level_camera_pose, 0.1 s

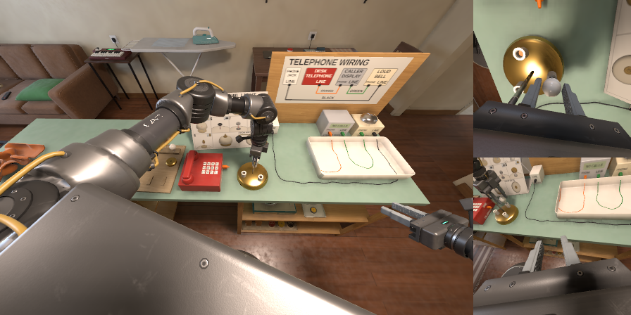R 474 479 167, -24 64 73, 95 0 31, 35. L 93 618 463, 0 100 0, 30 0 96, 41. Base. Head 22 53. Camera 709, 0 80 61, 100 0 0
R619620292476564573595500531035 L523654366500600500530500596041 B500500500 E500500

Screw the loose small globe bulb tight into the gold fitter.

L523654366500600500475500597041
